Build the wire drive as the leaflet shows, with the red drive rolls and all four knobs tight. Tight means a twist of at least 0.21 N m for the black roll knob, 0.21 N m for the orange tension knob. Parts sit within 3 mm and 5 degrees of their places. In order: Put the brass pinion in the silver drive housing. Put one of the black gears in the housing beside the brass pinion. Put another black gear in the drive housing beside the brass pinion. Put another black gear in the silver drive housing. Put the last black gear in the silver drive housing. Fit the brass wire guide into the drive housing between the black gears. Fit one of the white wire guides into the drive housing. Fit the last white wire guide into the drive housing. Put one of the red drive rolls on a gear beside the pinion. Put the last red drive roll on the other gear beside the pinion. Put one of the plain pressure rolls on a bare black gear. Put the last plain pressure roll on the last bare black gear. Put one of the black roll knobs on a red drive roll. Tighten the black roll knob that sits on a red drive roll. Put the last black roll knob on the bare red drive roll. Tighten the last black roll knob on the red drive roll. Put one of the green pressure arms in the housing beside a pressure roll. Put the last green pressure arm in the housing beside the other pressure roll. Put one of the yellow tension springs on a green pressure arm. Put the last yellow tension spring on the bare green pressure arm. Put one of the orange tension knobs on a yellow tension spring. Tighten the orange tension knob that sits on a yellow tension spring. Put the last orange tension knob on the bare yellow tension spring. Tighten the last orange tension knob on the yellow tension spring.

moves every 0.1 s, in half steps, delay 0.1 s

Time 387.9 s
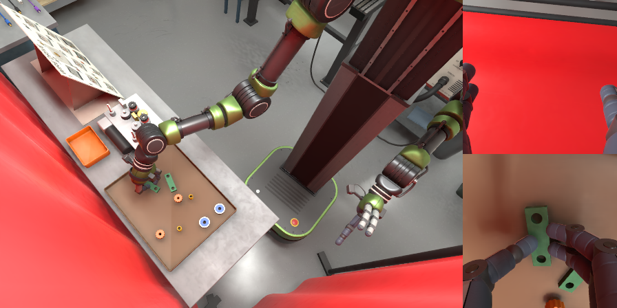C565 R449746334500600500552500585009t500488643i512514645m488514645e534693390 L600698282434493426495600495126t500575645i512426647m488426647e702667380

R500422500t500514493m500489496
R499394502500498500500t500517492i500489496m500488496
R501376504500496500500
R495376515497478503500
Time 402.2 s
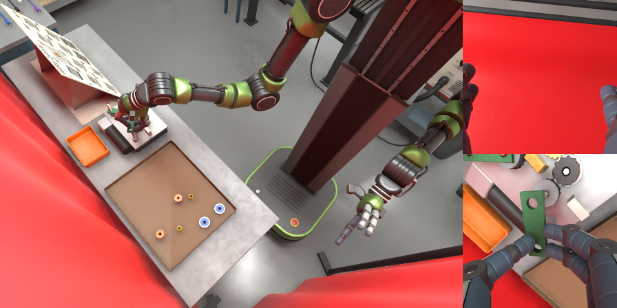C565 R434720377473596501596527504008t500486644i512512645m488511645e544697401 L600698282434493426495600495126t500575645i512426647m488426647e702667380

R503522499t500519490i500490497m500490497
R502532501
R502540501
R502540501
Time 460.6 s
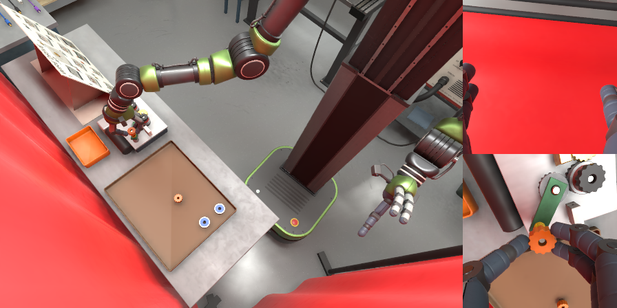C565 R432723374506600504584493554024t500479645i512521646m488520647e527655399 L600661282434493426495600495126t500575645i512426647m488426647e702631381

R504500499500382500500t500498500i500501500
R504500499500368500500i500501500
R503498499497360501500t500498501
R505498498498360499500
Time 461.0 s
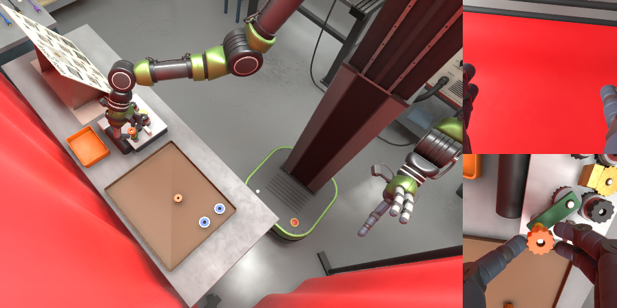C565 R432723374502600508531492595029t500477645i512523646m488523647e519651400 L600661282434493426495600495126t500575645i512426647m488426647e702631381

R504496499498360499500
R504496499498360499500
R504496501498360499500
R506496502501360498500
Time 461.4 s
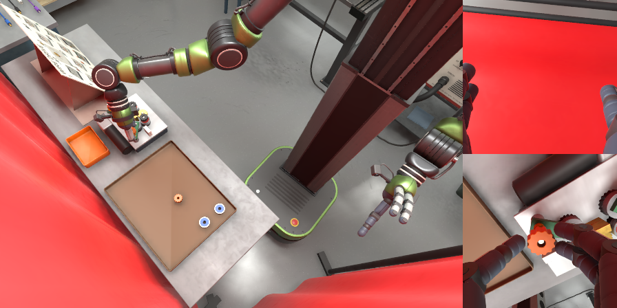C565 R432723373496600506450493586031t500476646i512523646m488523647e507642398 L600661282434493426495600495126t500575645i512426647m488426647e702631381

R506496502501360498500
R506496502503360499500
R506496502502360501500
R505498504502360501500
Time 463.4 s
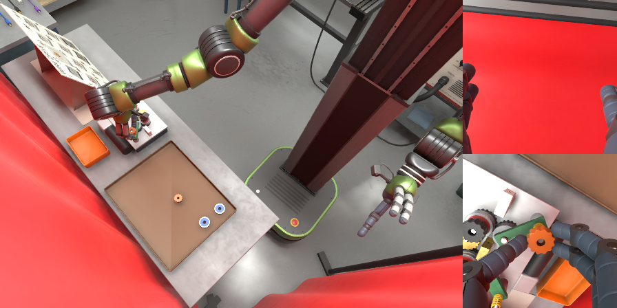C565 R432723374498600493477493403022t500480646i512519647m488519647e508641387 L600661282434493426495600495126t500575645i512426647m488426647e702631381

Rm500499500
Rt500507497i500496498m500495498
Rt500518493i500489495m500488495
Rt500527487i500482491m500481491
Rt500528486i500480491m500479491
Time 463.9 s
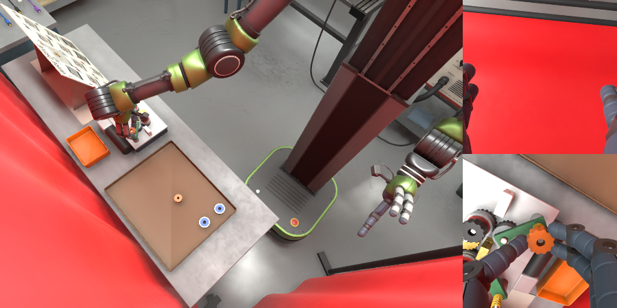C565 R432723374498600493477493403018t500482645i512516646m488517646e508641387 L600661282434493426495600495126t500575645i512426647m488426647e702631381

R503496499500516500500
R503496499500546500500t500525487
R503496499500580500500
R503496497500606500500
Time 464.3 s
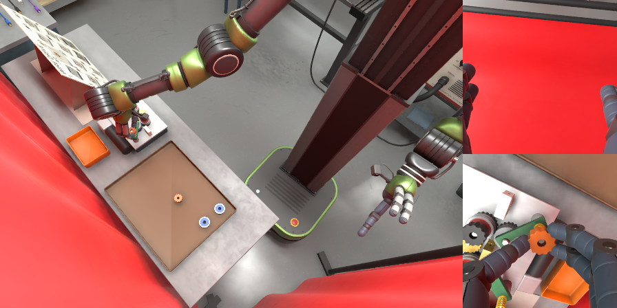C565 R432723374497600493463493407016t500483644i512516646m488516646e504638387 L600661282434493426495600495126t500575645i512426647m488426647e702631381

R503496497500622500500
R503496497500628500500
R503496497498630499500
R503496497498630499500
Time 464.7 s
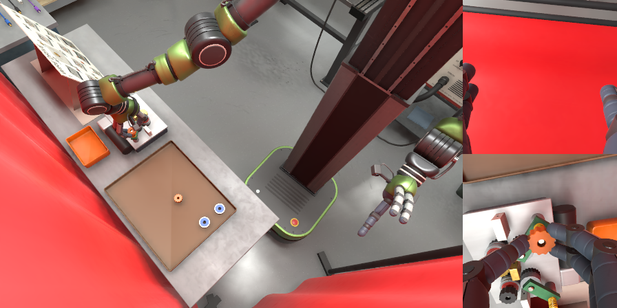C565 R433723374493600497412492453016t500483644i512516646m488516646e497631389 L600661282433493426495600495126t500575645i512426647m488426647e702631381

R501496496498632499500
R501496496499632497500
R501494496498622499500
R501494496498608499500
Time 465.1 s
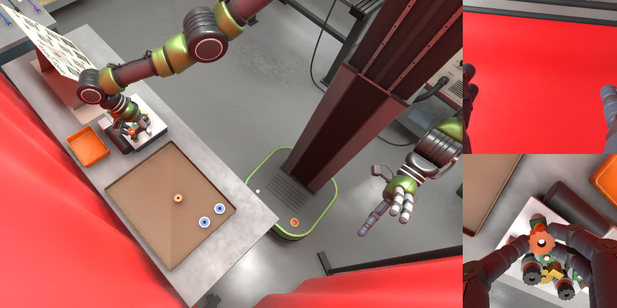C565 R433723374493600503404493528016t500483644i512516646m488516646e499635394 L600661282434493426495600495126t500575645i512426647m488426647e702631381

R501494498498592499500
R501496498498582499500
R501496498497574501500
R501496498499572502500
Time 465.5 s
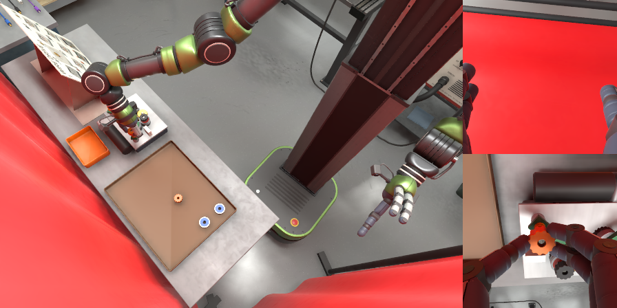C565 R433723373496600506434493575016t500483644i512516646m488516646e506641397 L600661282434493426495600495126t500575645i512426647m488426647e702631381

R501494498499570502500
R501494498500566500500
R501496498497552501500
R502496501497532501500
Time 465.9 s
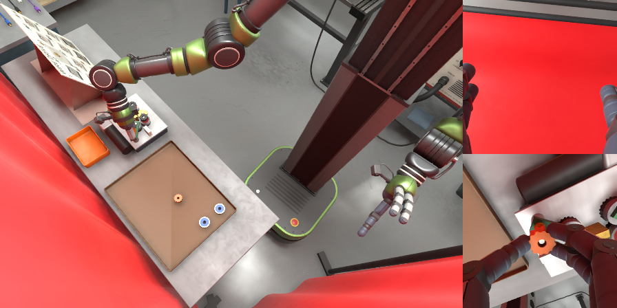C565 R432723373498600507469493595016t500484644i512516646m488517646e511646399 L600661282434493426495600495126t500575645i512426647m488426647e702631381

hold
hold
hold
R503496499500500500500
Rt500524489m500478491
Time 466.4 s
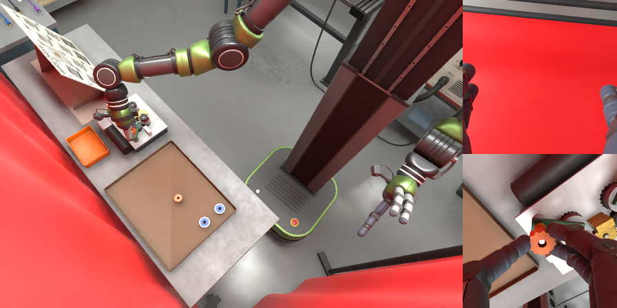C565 R432723373498600506477494597015t500484644i512515646m488517646e513647399 L600661282434493426495600495126t500575645i512426647m488426647e702631381

R502496501500514500500
R502496501500536500500
R502496501500560500500
R502496501500572500500
R502496501500576500500
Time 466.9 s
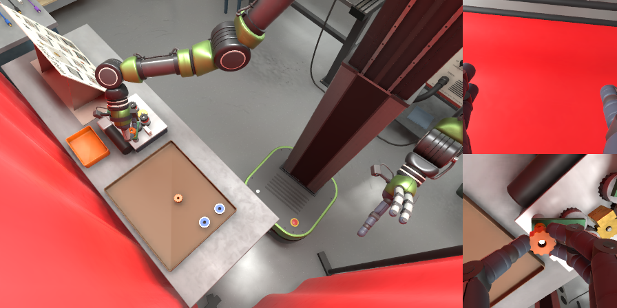C565 R432723373500600507499493600016t500483644i512515646m488517647e516649400 L600661282434493426495600495126t500575645i512426647m488426647e702631381

R502496501500574500500
R502496501499560502500
R504496499499536502500
Rm500476489
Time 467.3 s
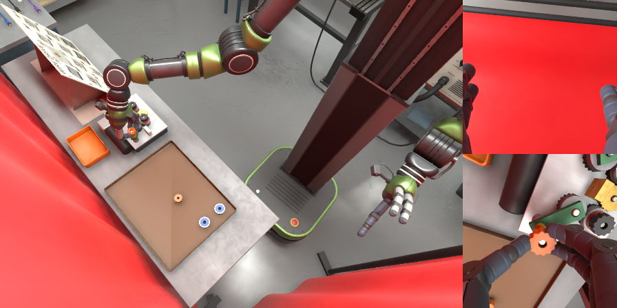C565 R432723373503600506537494593016t500483644i512515646m488518647e521652400 L600661282434493426495600495126t500575645i512426647m488426647e702631381

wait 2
Rt500518492i500486494m500482492
Rt500506498i500495498m500494498
R504496499500504500500t500499500i500501500m500501500
Rt500498500i500502500m500502500
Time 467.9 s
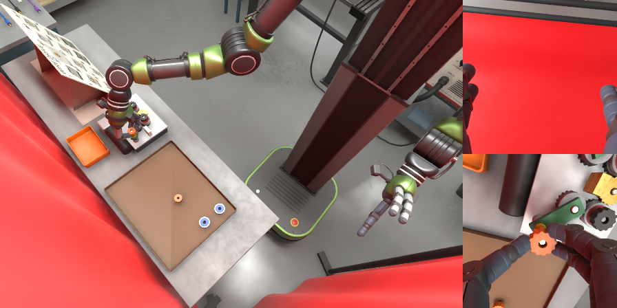C565 R432723373503600506540494592017t500483644i512515646m488519647e522652400 L600661282434493426495600495126t500575645i512426647m488426647e702631381

Rt500497500i500503500m500502500
Rt500496500i500504500m500503500
Rt500495500i500507500m500504499
Ri500507500m500503499
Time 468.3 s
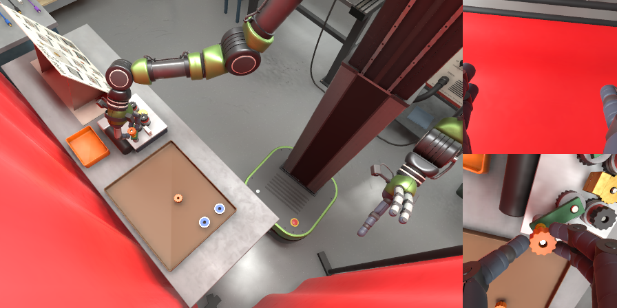C565 R432723373503600505541494591025t500479645i512519646m488522647e522652400 L600661282434493426495600495126t500575645i512426647m488426647e702631381

Rt500498501i500506500m500501500
Ri500502500
Ri500499500
hold
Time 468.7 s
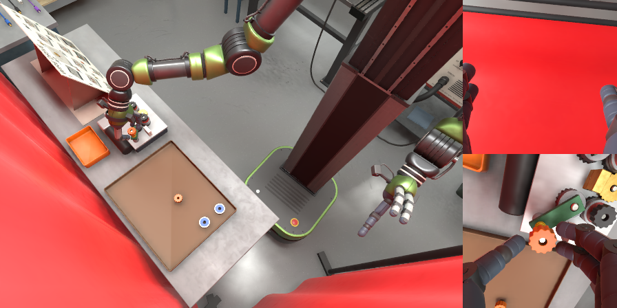C565 R432723373503600506541494591031t500476645i512524646m488524647e522653400 L600661282434493426495600495126t500575645i512426647m488426647e702631381

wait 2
R504484501
R504470501
R502452501
R502442501
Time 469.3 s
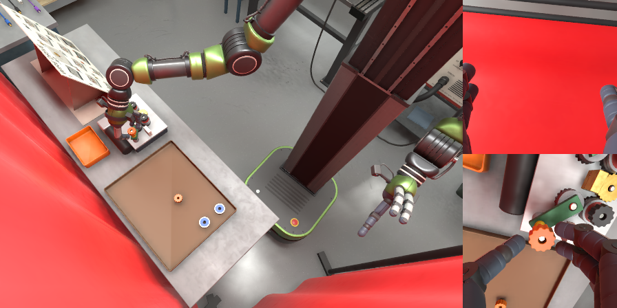C565 R432720373503600505541494591031t500476646i512524646m488524647e523653400 L600661282434493426495600495126t500575645i512426647m488426647e702631381

R502444501
R504454501
R504472501
hold
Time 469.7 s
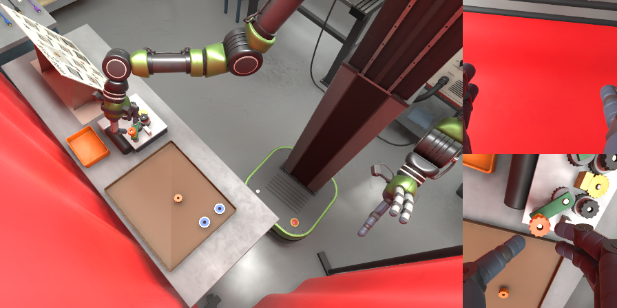C565 R432711373503600505541494591031t500476646i512524646m488524647e523653400 L600661282434493426495600495126t500575645i512426647m488426647e702631381

hold
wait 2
R503498499
R505498498 B500499500
R508498495 B500497500
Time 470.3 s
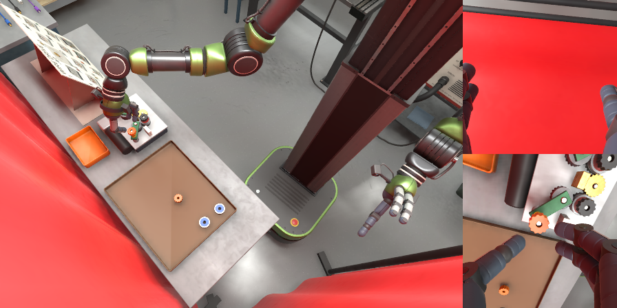C565 R432711373503600506541494591031t500476646i512524646m488524647e523653400 L600661282434493426495600495126t500575645i512426647m488426647e702631381

R511498493 B500495500
R512498490 B500493500
R515498488 B500491500
R516498485 B500490500
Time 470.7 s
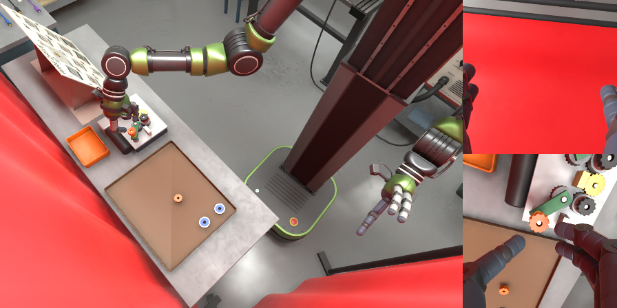C565 R432710373503600506541494591031t500476646i512524646m488524647e523654402 L599661284434493426495600495126t500575645i512426647m488426647e700631382

R519498483 B500489500
R524500481 B500488500
R526500480 B500486500
R527498478 B499485500
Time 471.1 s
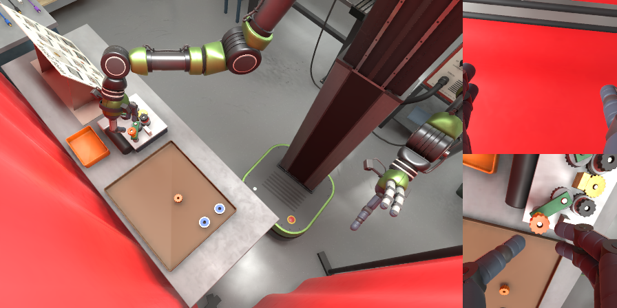C565 R432710373503600506541494591031t500476646i512524646m488524647e522655404 L595661287434493426495600495126t500575645i512426647m488426647e696631386

R528498476 B499484500
R530498477 B500484500
R532500476 B500483500
R529498472 B500483500
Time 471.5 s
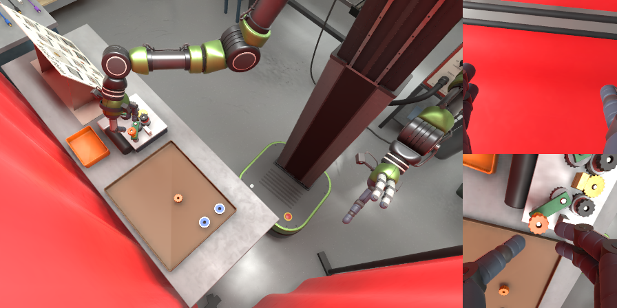C565 R432710374503600506541494591031t500476646i512524646m488524647e521657408 L590661292434493426495600495126t500575645i512426647m488426647e691631390

R532500471 B500482500
R531498473 B500482500
R534498472 B499482500
R530498475 B499483500
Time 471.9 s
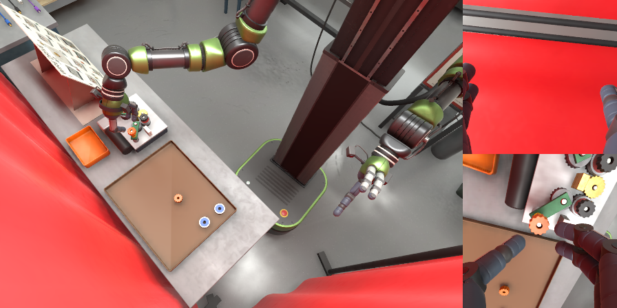C565 R431710374503600506541494591031t500476646i512524646m488524647e520658412 L585661296434493426495600495126t500575645i512426647m488426647e686631395

R532498476 B500484500
R530498475 B500485500
R529498474 B500485500
R528500476 B500486500
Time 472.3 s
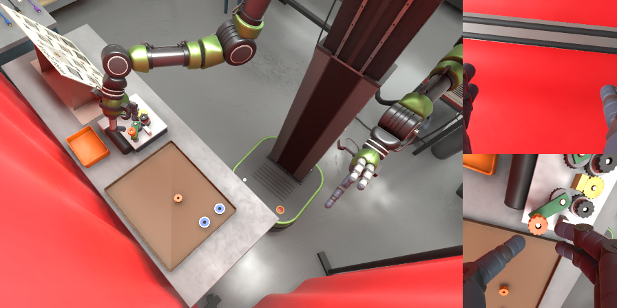C565 R432710374503600505541494591031t500476646i512524646m488524647e518659416 L580661301434493426495600495126t500575645i512426647m488426647e681631400

R524498481 B500487500
R521500482 B500489500
R521498484 B500490500
R518498485 B500491500
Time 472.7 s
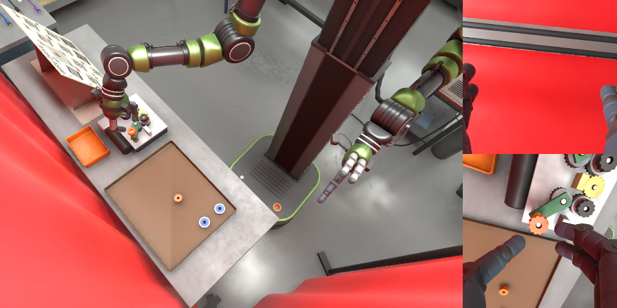C565 R432710374503600506541494591031t500476646i512524646m488524647e517660419 L576661304434493426495600495126t500575645i512426647m488426647e678631403

R516498487 B500492500
R512498490 B500495500
R508498495 B500497500
hold
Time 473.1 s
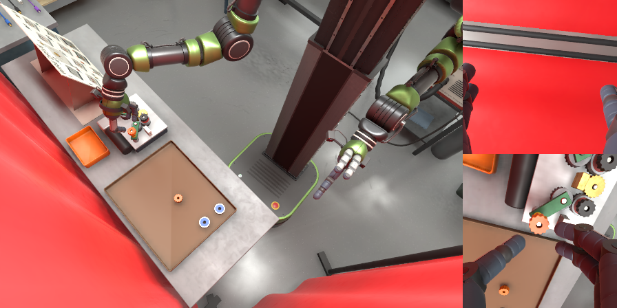C565 R432710373503600505541494591031t500476646i512524646m488524647e517660421 L574661306434493426495600495126t500575645i512426647m488426647e676631404

R505498498
hold
hold
hold
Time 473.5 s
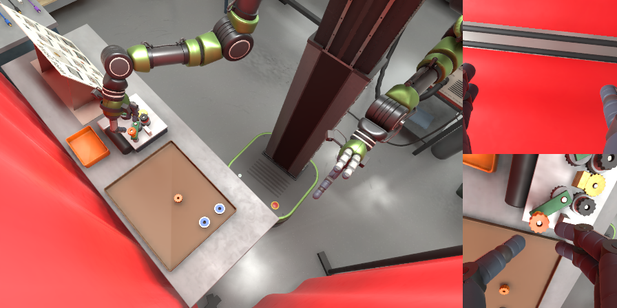C565 R432710373503600506541494591031t500476646i512524646m488524647e517660421 L574661306434493426495600495126t500575645i512426647m488426647e676631405

R502496501t500499500
R506480494500494500500t500498500i500501500m500501499
R517466483500486500500
R537480458500466500500m500501500
